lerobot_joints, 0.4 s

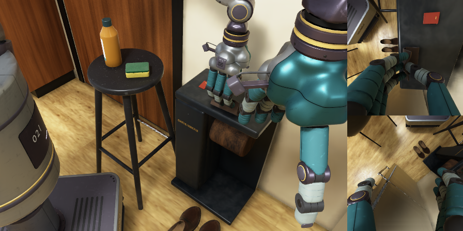R joints 1 36 -2 88 -23 57 -79, 740 -270 344, 0 0 -100, 0 100 0, 202, tips 0 -119 232, 37 116 235, 0 116 235, -37 116 235. L joints 18 63 16 77 -45 49 -113, 778 244 60, -4 -4 -100, 71 70 -6, 1, tips 0 14 232, 37 -2 233, 0 -16 237, -37 -7 233. Torso joints 79. Camera 510 -606 781, 6 73 -68, 100 -9 -1
{"right_j1.pos": 0.7, "right_j2.pos": 35.7, "right_j3.pos": -1.5, "right_j4.pos": 88.3, "right_j5.pos": -23.0, "right_j6.pos": 57.2, "right_j7.pos": -79.3, "right_grip.pos": 100, "right_thumb_x.pos": 0.0, "right_thumb_y.pos": -119.1, "right_thumb_z.pos": 232.1, "right_index_x.pos": 36.8, "right_index_y.pos": 116.4, "right_index_z.pos": 234.7, "right_middle_x.pos": 0.0, "right_middle_y.pos": 116.4, "right_middle_z.pos": 234.7, "right_ring_x.pos": -36.8, "right_ring_y.pos": 116.4, "right_ring_z.pos": 234.7, "left_j1.pos": 17.7, "left_j2.pos": 63.3, "left_j3.pos": 16.0, "left_j4.pos": 76.8, "left_j5.pos": -44.6, "left_j6.pos": 49.4, "left_j7.pos": -112.9, "left_grip.pos": 1, "left_thumb_x.pos": 0.0, "left_thumb_y.pos": 13.9, "left_thumb_z.pos": 231.6, "left_index_x.pos": 36.8, "left_index_y.pos": -1.6, "left_index_z.pos": 233.2, "left_middle_x.pos": 0.0, "left_middle_y.pos": -15.6, "left_middle_z.pos": 236.8, "left_ring_x.pos": -36.8, "left_ring_y.pos": -6.6, "left_ring_z.pos": 233.3, "t1.pos": 78.6}

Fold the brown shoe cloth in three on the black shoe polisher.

{"right_j1.pos": 0.7, "right_j2.pos": 35.7, "right_j3.pos": -1.5, "right_j4.pos": 88.3, "right_j5.pos": -23.0, "right_j6.pos": 57.3, "right_j7.pos": -79.3, "right_grip.pos": 100, "right_thumb_x.pos": 0.0, "right_thumb_y.pos": -119.0, "right_thumb_z.pos": 232.1, "right_index_x.pos": 36.8, "right_index_y.pos": 116.3, "right_index_z.pos": 234.7, "right_middle_x.pos": 0.0, "right_middle_y.pos": 116.3, "right_middle_z.pos": 234.7, "right_ring_x.pos": -36.8, "right_ring_y.pos": 116.3, "right_ring_z.pos": 234.7, "left_j1.pos": 20.8, "left_j2.pos": 68.0, "left_j3.pos": 19.5, "left_j4.pos": 66.8, "left_j5.pos": -40.6, "left_j6.pos": 56.8, "left_j7.pos": -121.2, "left_grip.pos": 0, "left_thumb_x.pos": 0.0, "left_thumb_y.pos": 8.2, "left_thumb_z.pos": 229.4, "left_index_x.pos": 36.9, "left_index_y.pos": -1.8, "left_index_z.pos": 233.6, "left_middle_x.pos": 0.0, "left_middle_y.pos": -6.5, "left_middle_z.pos": 233.3, "left_ring_x.pos": -36.9, "left_ring_y.pos": -6.3, "left_ring_z.pos": 233.2, "t1.pos": 78.6}
